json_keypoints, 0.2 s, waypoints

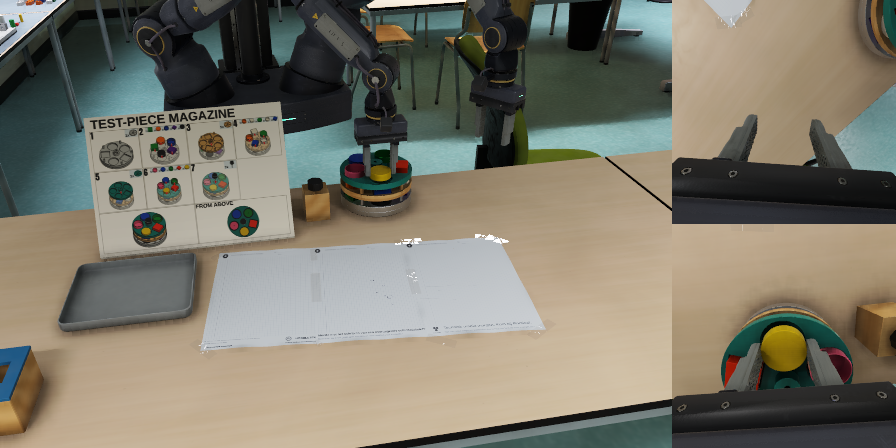R 357 240 110, 0 0 -100, -7 -100 0, 48. L 395 491 177, 0 0 -100, -86 -51 0, 58. Base. Camera 1516 -111 722, -83 17 -53, 22 97 -3
{"right": {"points": [356.3, 240.3, 230.4, 359.3, 274.3, 110.5, 354.4, 206.5, 110.4]}, "left": {"points": [395.4, 491.9, 297.2, 361.9, 471.6, 177.3, 428.7, 511.3, 177.1]}, "base": [0.0, 0.0, 0.000]}

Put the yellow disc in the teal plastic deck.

{"right": {"points": [359.1, 241.2, 229.4, 361.7, 271.3, 109.4, 357.4, 211.3, 109.4]}, "left": {"points": [395.4, 491.7, 297.1, 362.0, 471.6, 177.2, 428.7, 511.2, 177.1]}}
